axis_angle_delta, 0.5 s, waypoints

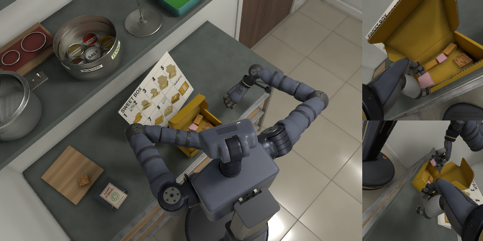R 432 -289 922, 19 16 -97, -34 94 9, 27, tips 15 26 124, 21 68 125, 4 68 125, -13 68 121, -27 70 109. L 346 -5 923, 2 1 -100, -96 -28 -2, 36, tips 16 -20 125, 24 -71 125, 7 -71 126, -10 -42 58, -22 -42 52. Base. Camera -224 241 2392, 43 -15 -89, -48 -87 -9

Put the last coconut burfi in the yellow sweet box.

right position: 0.0 0.0 0.0; rotation: 0.33 0.76 -0.56 0.1; thumb: 0.0 -0.1 0.0; index: 0.0 0.0 0.0; middle: 0.0 0.0 0.0; ring: 0.0 0.0 0.0; little: 0.0 0.0 0.0
left position: 5.3 -6.6 -1.9; rotation: -0.40 0.45 -0.80 1.2; gripper: 2.1; thumb: 0.0 -0.8 -0.1; index: -0.1 0.3 0.0; middle: 0.0 0.4 -0.1; ring: 0.0 0.0 0.0; little: 0.0 0.0 0.0
